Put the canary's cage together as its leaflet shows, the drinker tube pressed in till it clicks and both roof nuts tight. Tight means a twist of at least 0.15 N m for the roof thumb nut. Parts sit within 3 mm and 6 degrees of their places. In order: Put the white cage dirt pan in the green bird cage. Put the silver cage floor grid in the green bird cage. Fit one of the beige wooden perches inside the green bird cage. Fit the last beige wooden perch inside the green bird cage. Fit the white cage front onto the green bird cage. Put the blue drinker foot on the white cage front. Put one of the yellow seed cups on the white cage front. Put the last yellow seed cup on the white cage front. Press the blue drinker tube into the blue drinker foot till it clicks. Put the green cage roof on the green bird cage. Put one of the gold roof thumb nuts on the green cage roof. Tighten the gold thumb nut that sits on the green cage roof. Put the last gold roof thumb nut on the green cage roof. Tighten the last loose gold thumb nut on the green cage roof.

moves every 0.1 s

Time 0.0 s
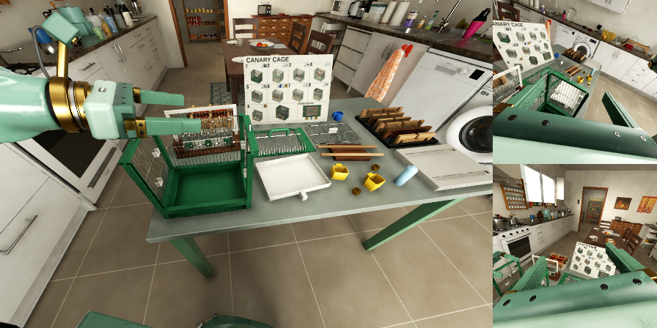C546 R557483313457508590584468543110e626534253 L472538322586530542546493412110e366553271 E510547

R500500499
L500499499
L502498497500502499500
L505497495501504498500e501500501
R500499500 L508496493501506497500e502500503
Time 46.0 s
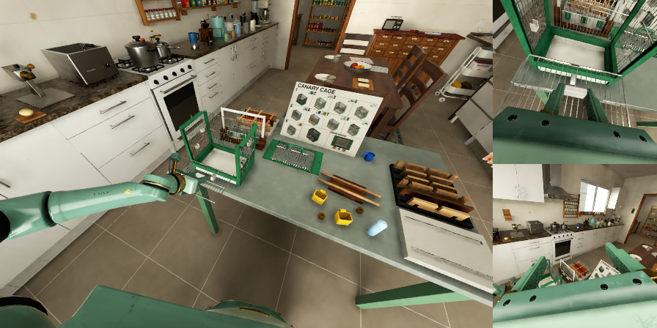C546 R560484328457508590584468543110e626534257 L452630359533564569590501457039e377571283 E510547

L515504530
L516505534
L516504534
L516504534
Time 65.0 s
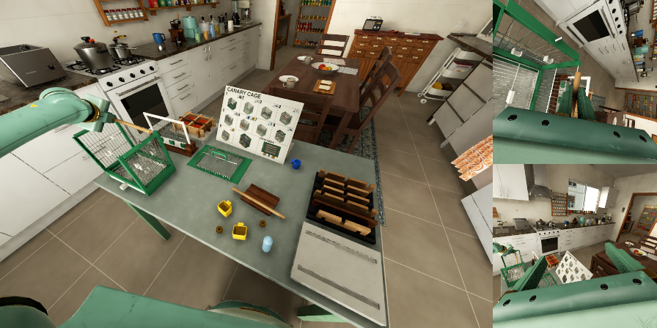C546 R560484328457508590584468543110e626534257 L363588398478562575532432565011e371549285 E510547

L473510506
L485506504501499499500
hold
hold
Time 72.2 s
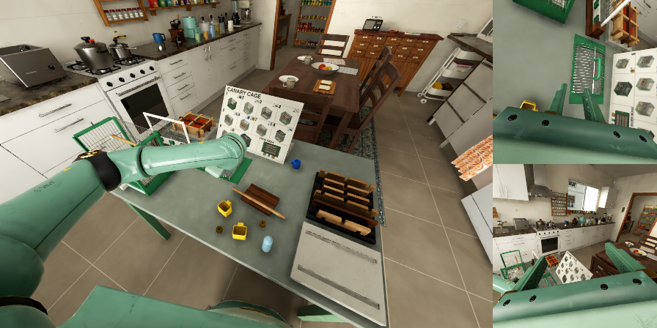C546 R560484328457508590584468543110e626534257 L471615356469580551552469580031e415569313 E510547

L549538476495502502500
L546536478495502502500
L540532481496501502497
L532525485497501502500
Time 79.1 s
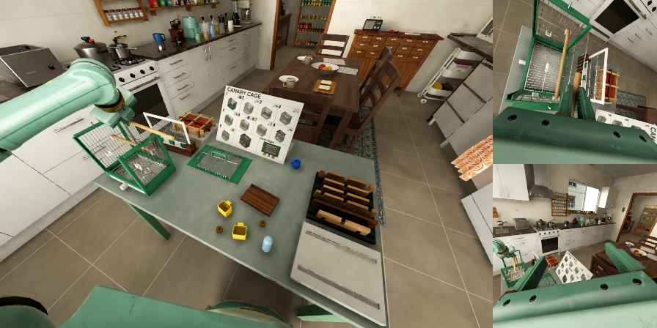C546 R560484328457508590584468543110e626534257 L391579379468579552544464582011e374548290 E510547

L437502512503498499500
L438509511503498499500
L439516510503498499500
L443521509502498499500
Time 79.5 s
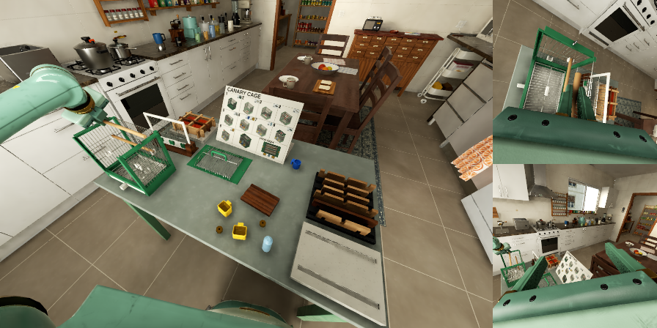C546 R560484328457508590584468543110e626534257 L365583384469578554541460582011e370547284 E510547

L450522508502498500500
L460520506502499500500
L471515504502499500500
L481510502
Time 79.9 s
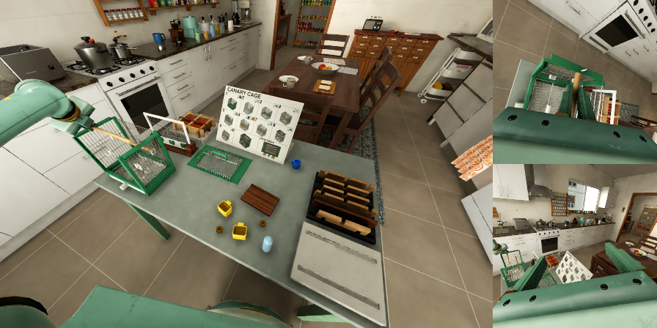C546 R560484328457508590584468543110e626534257 L349590387468577555540458582011e370549284 E510547

L492506501
hold
hold
hold
hold
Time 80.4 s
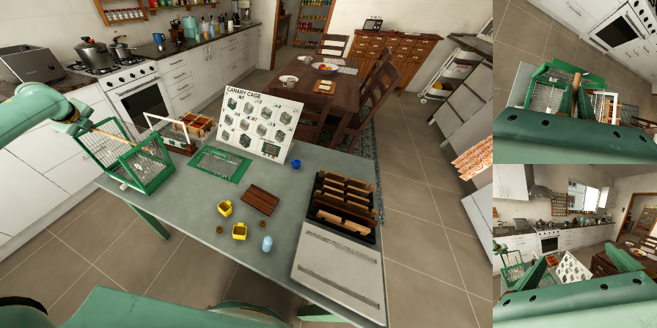C546 R560484328457508590584468543110e626534257 L348592387468577555540458582011e371550285 E510547

L500512500500500501500
L500524500500500502500
L500533500e502507502
L500536500500500501500
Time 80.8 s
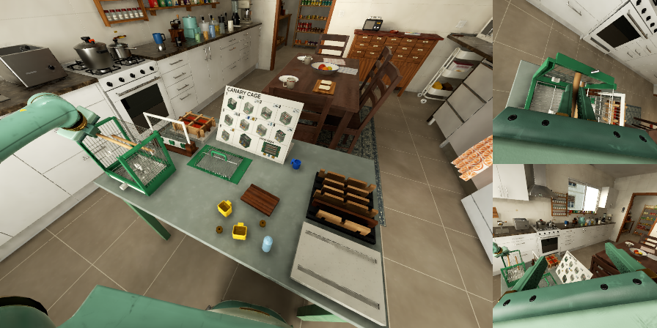C546 R560484328457508590584468543110e626534257 L348600387466576555540459582011e371552285 E510547

L500537500
L500537499
L500537499
L500535499
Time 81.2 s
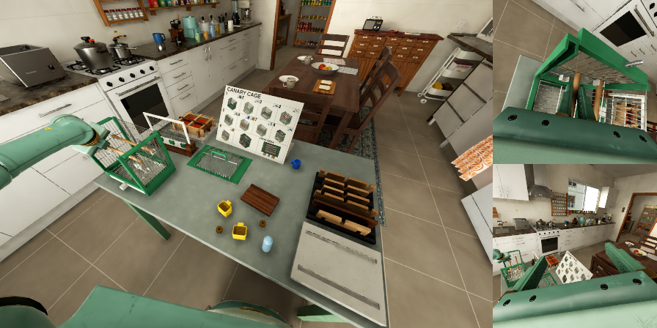C546 R560484328457508590584468543110e626534257 L348614387466576555540459582011e374557287 E510547

L500529499
L501522499
L500516499
L500512500
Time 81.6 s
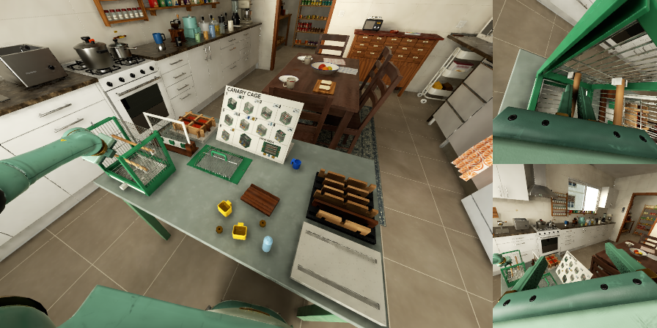C546 R560484328457508590584468543110e626534258 L348626387466576555541459582011e376561289 E510547

L501508501
hold
hold
hold
L500500500500500500500
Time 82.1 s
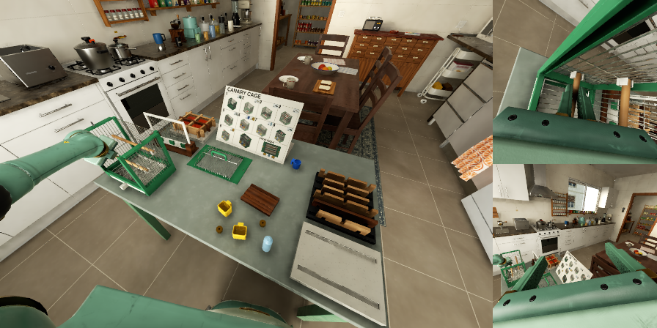C546 R560484328457508590584468543110e626534258 L348627387466576555540459582011e377562289 E510547

hold
hold
hold
L500500500
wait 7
L500500500500500500517
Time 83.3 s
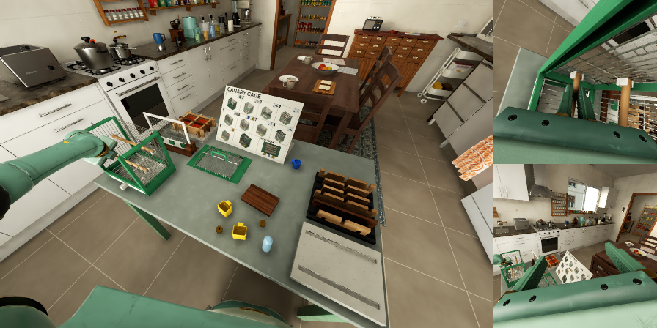C546 R560484328457508590584468543110e626534257 L348627387466576555540459582011e377562289 E510547

hold
hold
hold
L500498499
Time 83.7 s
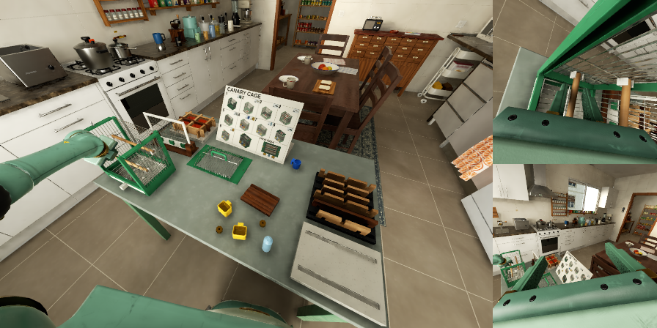C546 R560484328457508590584468543110e626534257 L348627387466576555540459582028e377562289 E510547

L503493495
L507486490500501500500
L510476485
L512469482499500500500
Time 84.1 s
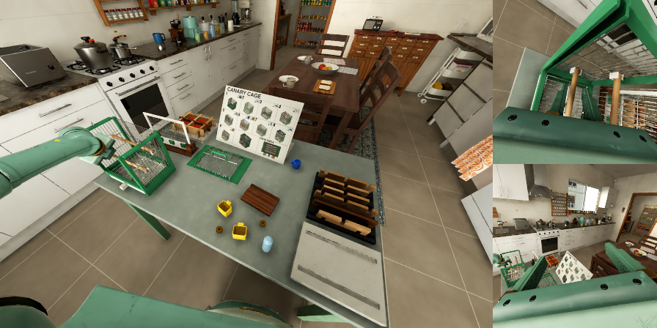C546 R560484328457508590584468543110e626534257 L351620382466576555541459582028e372558284 E510547

L516462481496498498500
L521456482493495495504
L526452485487491491500
L531450487481488488497
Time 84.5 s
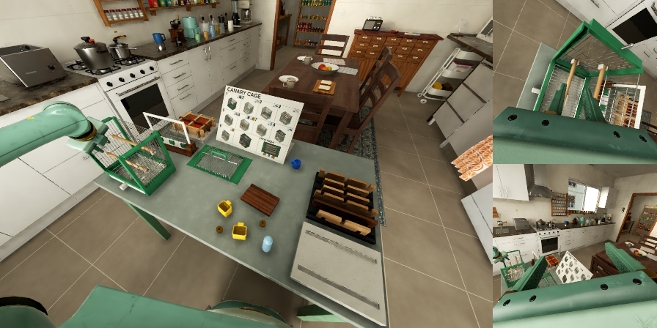C546 R560484328457508590584468543110e626534258 L358605376467583545532465588032e368550280 E510547

L535449488479487486500
L535449489479487486500
L531454490481488487500
L526460491484490490500
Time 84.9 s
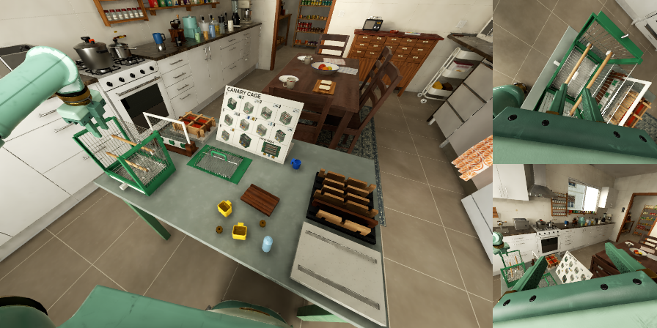C546 R560484328457508590584468543110e626534257 L372585371479597515510487599029e376546293 E510547

L519470493488492493500
L513479496491495495504
L507489498495497497500
L503496499498499499497
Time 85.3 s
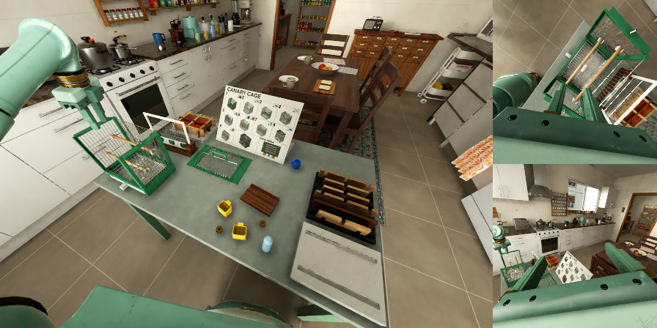C546 R560484328457508590584468543110e626534257 L377576369486599501501500600033e382541300 E510547

hold
hold
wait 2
B500502499
B501508494
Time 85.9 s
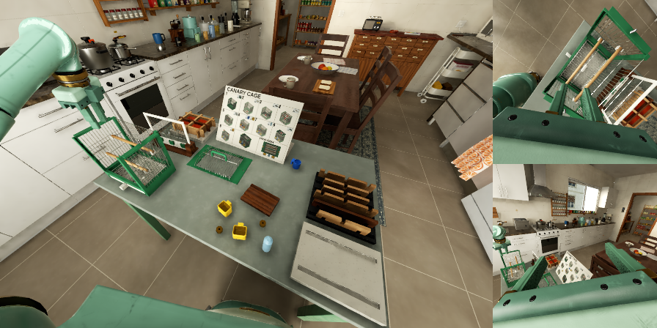C546 R560484328457508590584468543110e626534258 L378576369486599500501500600029e382541300 E510547

B503517486
B505527479
B506536472
B507544466
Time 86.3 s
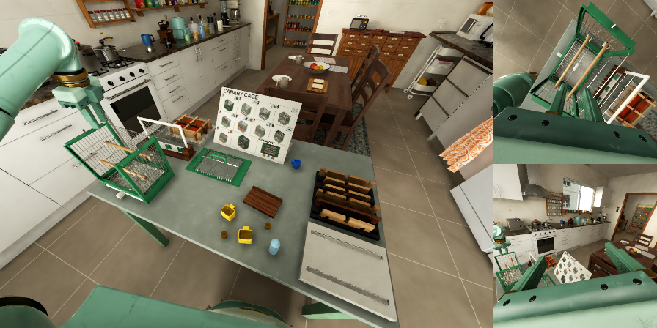C546 R560484328457508590584468543110e627534258 L378576369486599500501500600029e383541298 E510547

B508551461
B510556457
L499500500 B511559454
B511560453
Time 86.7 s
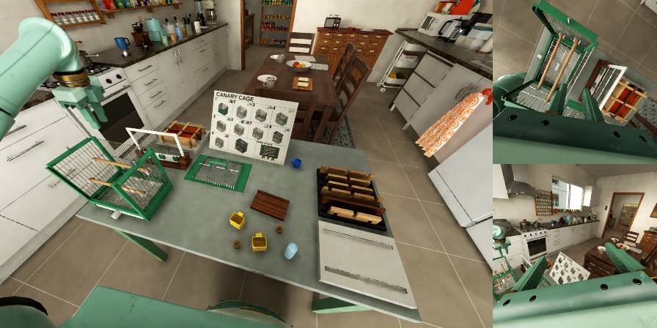C546 R560484328457508590584468543110e628534259 L378576369486599500501500600029e384541297 E510547

B511560454
B510558456
B509554459
B508548463
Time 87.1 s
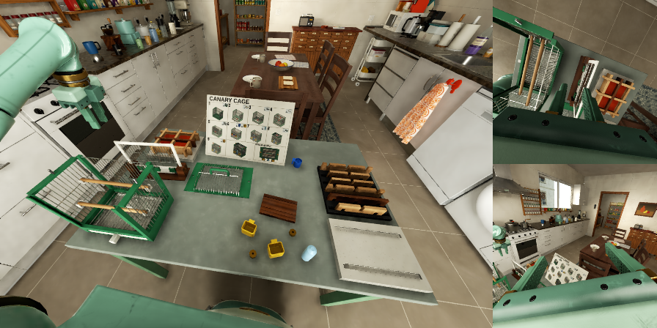C546 R560484328457508590584468543110e628534258 L378576369486599500501500600029e384541298 E510547

B507541468
B506533474
B504524482
B502514490
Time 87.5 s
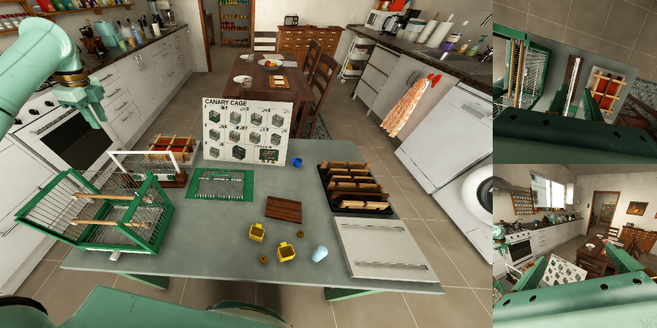C547 R560484328457508590584468543110e627534257 L378576369486599500501500600029e383541299 E510547

hold
hold
hold
hold
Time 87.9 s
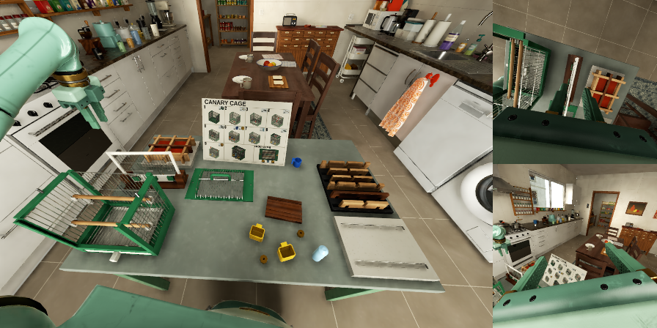C546 R560484328457508590584468543110e625534257 L378576369486599500501500600029e382541300 E510547

hold
L507506500
L517513500
L525522501
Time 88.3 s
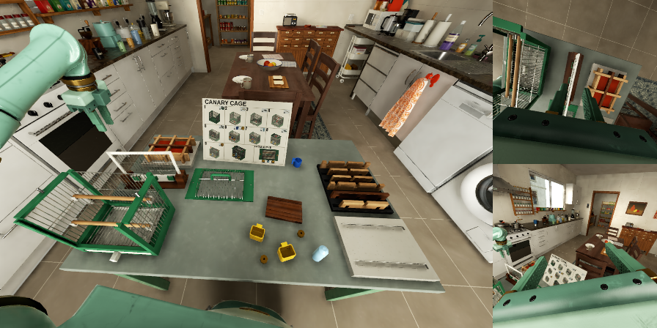C546 R560484328457508590584468543110e626534257 L382579369486599500501500600029e382542300 E510547

L529527502
L529526502500499499500
L525522501
L518516500
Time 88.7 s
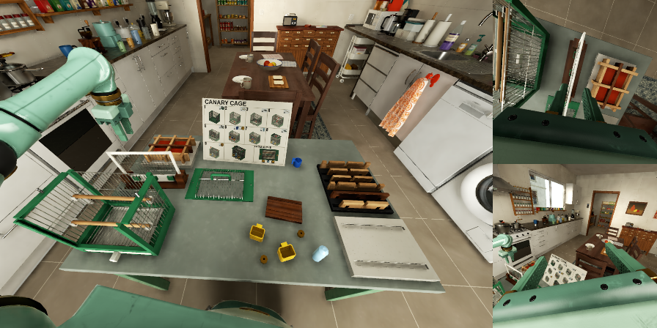C546 R560484328457508590584468543110e626534257 L393590370486599500500500600029e384547301 E510547

L513511500
L507505500
hold
hold
L499500499
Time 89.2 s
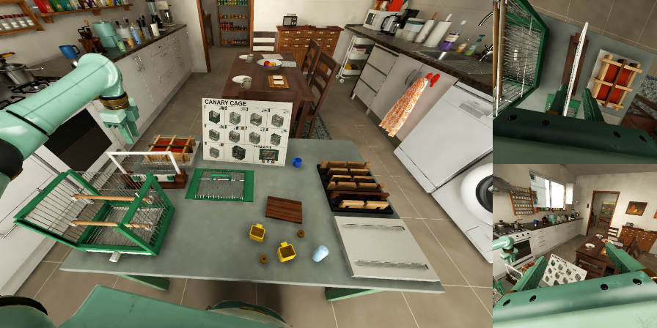C546 R560484328457508590584468543110e626534257 L396592370486599500500500600029e384548301 E510547

hold
hold
L499511499500500500497
L498523499499501501492
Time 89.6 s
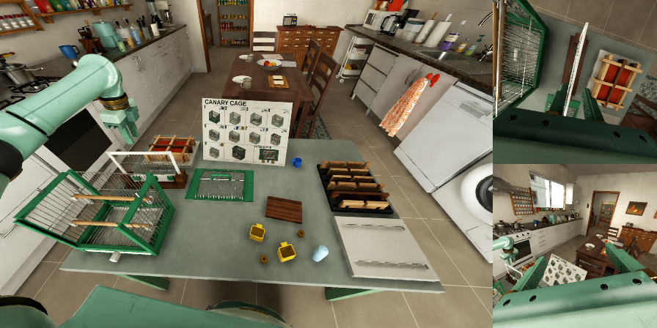C546 R560484328457508590584468543110e626534257 L395594370486599500500500600027e384549301 E510547

L497532499
L497533499499501500500
L496530498
L497525498500500500500
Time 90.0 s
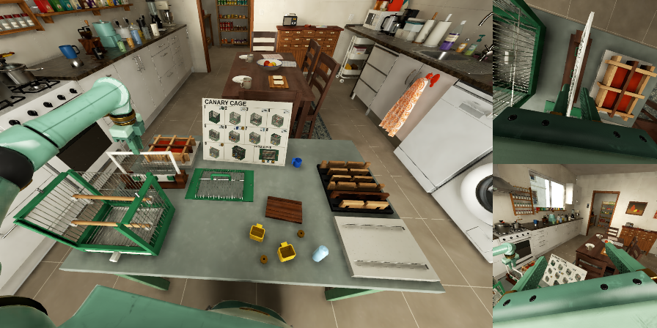C546 R560484328457508590584468543110e626534257 L394607370486599498502502600021e385555300 E510547

L498519499
L498514500
L499508500
hold
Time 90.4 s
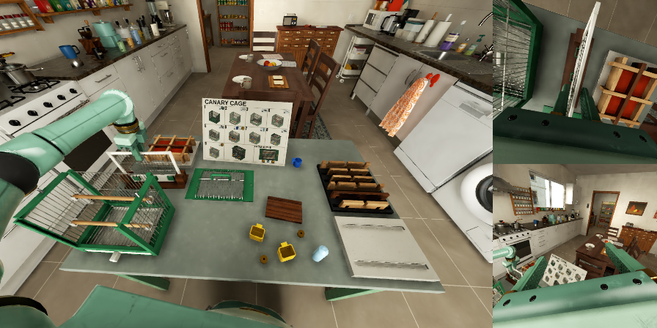C546 R560484328457508590584468543110e626534257 L393613369486599498501502600021e385557300 E510547

hold
L500499499500500500479
hold
hold
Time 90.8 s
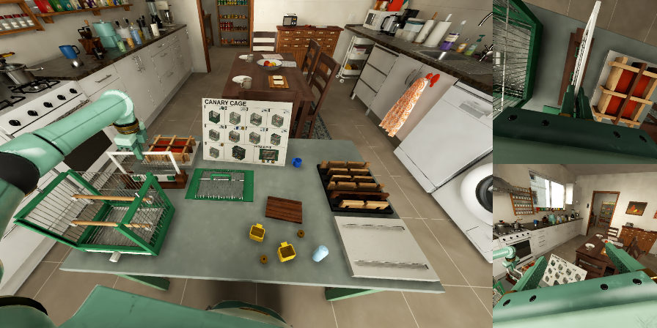C546 R560484328457508590584468543110e626534257 L393613369486599499501502600004e385557300 E510547

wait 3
L500498500
L500490500
L500480500
L500473499
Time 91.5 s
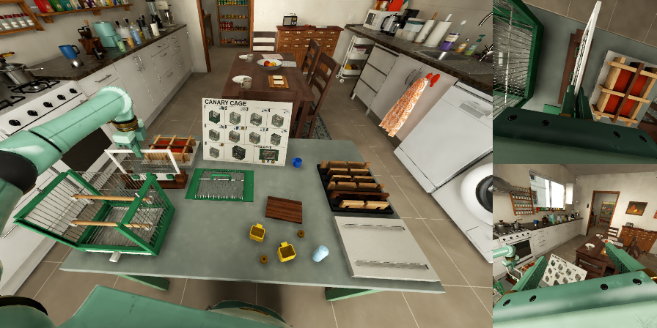C546 R560484328457508590584468543110e626534257 L393610369486599499501502600004e385556300 E510547

L500470499
L500469499
L499471499
L499477499
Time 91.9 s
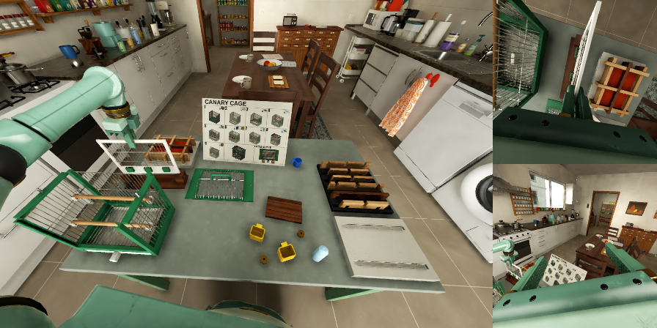C546 R560484328457508590584468543110e626534257 L393598369486599499501502600004e384551300 E510547

L500484500
L501491500
hold
hold
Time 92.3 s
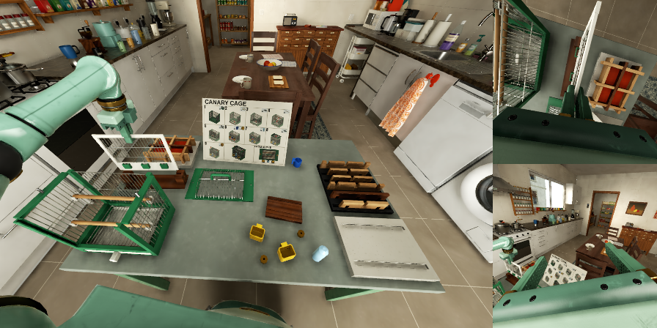C546 R560484328457508590584468543110e626534257 L393593369486599499501502600004e384549301 E510547

hold
L506494510500504500500
L515488522500509500500
L527481532501515500500
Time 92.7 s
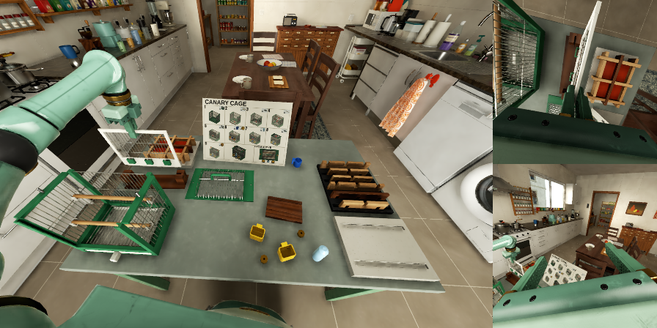C546 R560484328457508590584468543110e626534257 L397591375486599499510502599004e389548305 E510547

L537475537501520500500
L546468532501525500500
L552465523502528501500
L555464510502528501500
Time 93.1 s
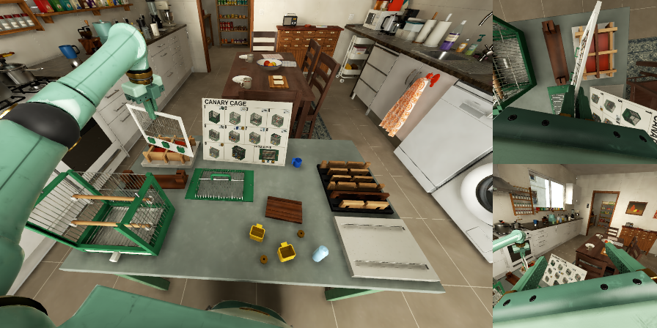C547 R560484328457508590584468543110e626534257 L416578387487599505544501590004e405543316 E510547

L556465498501528500500
L555467486501526499500
L551470476501524499500
L542476470500519500500e491482496
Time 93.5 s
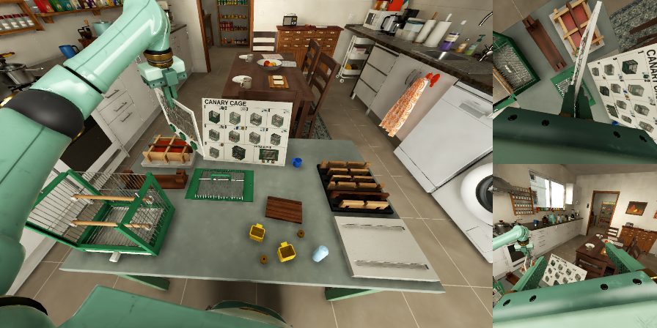C546 R560484328457508590584468543110e626534257 L439565381490599512574499568004e409538317 E510547

L533481469499515499500e490482495
L523488475499510499500e492487496
L515492483499506499500
L508497491499503500500
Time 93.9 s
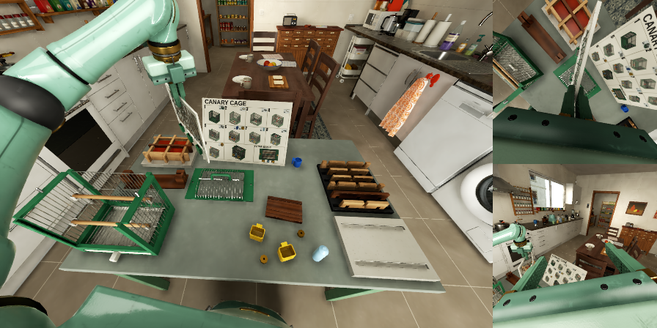C546 R560484328457508590584468543110e626534257 L447560372492599512582500557004e406532316 E510547

hold
hold
L499499499
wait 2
R500497499e500497499 L500496499e500495499
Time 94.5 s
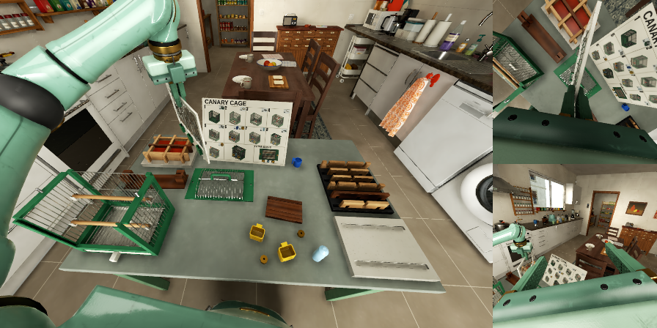C546 R560484328457508590584468543110e626534257 L448560371492599512582500557004e406532316 E510547

R500490498e500491497 L500489499e499484496
R499481497e499482496 L500480499501500500500e499473494
R499475496e498476496 L500474498e500467494
R500472498e497474498 L500471498e501467494
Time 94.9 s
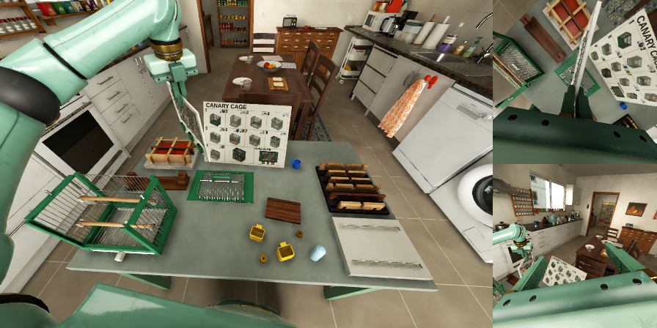C546 R560483329457508590584468543110e626533258 L448560373492599512582500557004e407528316 E510547

R500473500e497475498 L500472500e502470495
R500475501e498476497 L500475501e503473496
R500477500e499478496 L500477500e503474496
R501480500e500480495 L500480499e502477497
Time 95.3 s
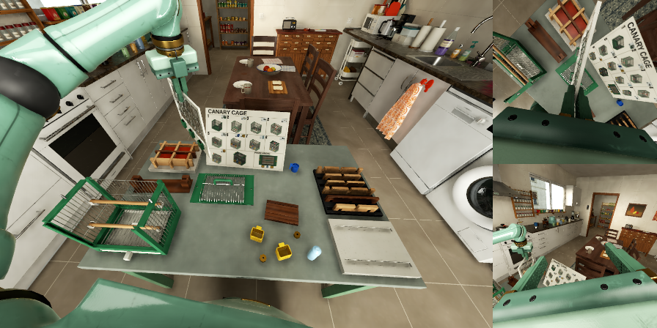C546 R560482332457508590584468544110e625533260 L449559376492599512582500557004e409526317 E510547

R501488501e501486495 L500488500e500483498
hold
hold
hold
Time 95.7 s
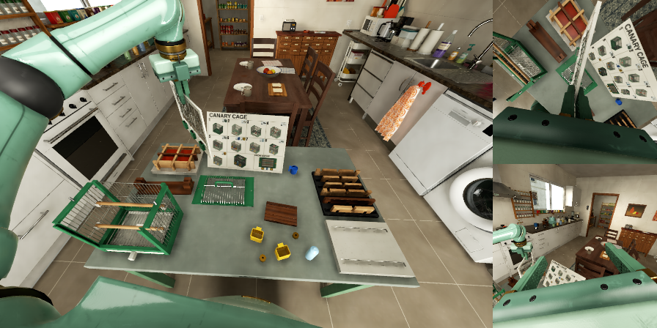C546 R561484334457508590584468543110e625534260 L449561377492599512582500557004e409526317 E510547

hold
hold
B500500501
B500498507
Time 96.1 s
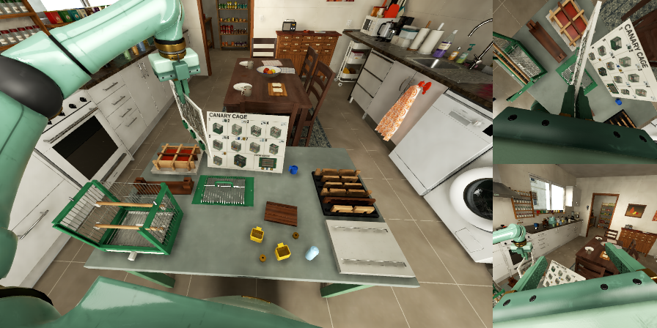C546 R561484334457508590584468543110e625534260 L449560377492599512582500557004e409526317 E510547

B499494517
B498490529
B498486539
B498482548
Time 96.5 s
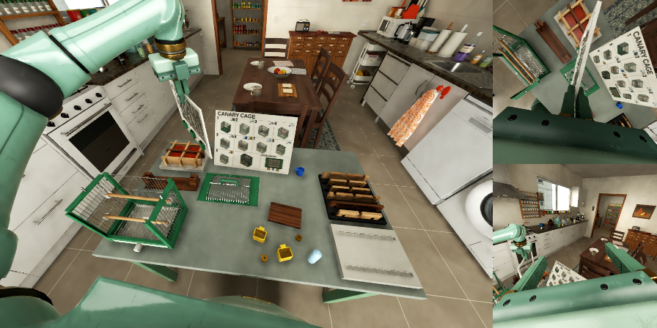C546 R561484334457508590584468543110e625534260 L449560377492599512582500557004e409526317 E510547

B497479557
B497477565
B497475571
B497473577
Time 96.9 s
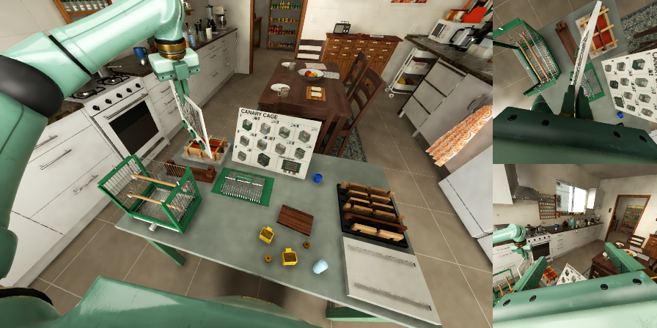C546 R561484334457508590584468543110e625534260 L449560377492599512582500557004e409526317 E510547

B497471581
B497470583
B497470583
B497470583
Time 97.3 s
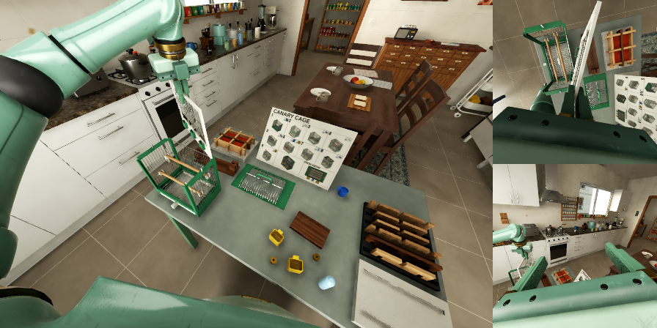C546 R561484334457508590584468543110e625534260 L449560377492599512582500557004e409526317 E510547

B497471581
B497472578
B497474573
B497476567
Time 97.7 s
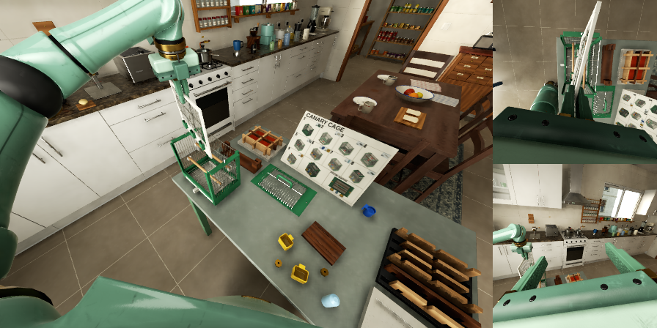C546 R561484334457508590584468543110e625534260 L449560377492599512582500557004e409526317 E510547

B498479559
B498482551
B498485541
B498488531
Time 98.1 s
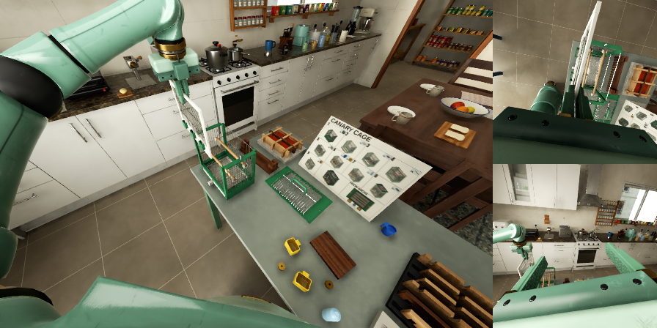C547 R561484334457508590584468543110e625534260 L449560377492599512582500557004e409526317 E510547

B499493521
B499497510
hold
hold
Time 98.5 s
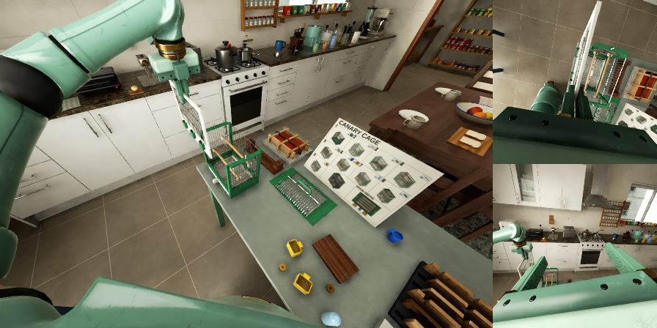C546 R561484334457508590584468543110e625534260 L449561377492599512582500557004e409526317 E510547

hold
L508507505
L516516512
L523523517500501500500
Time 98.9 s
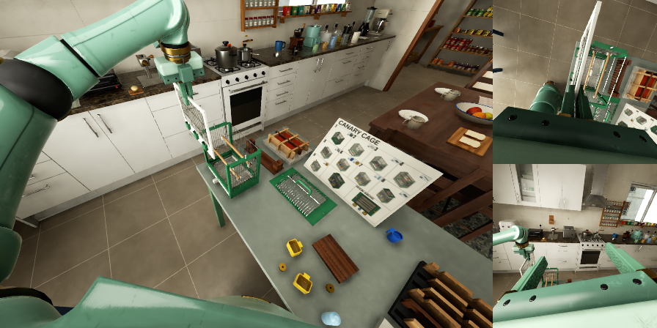C546 R561484334457508590584468543110e625534260 L452564380492599512582500557004e413528319 E510547

L525524518
L520520514
L514513509
L507506504
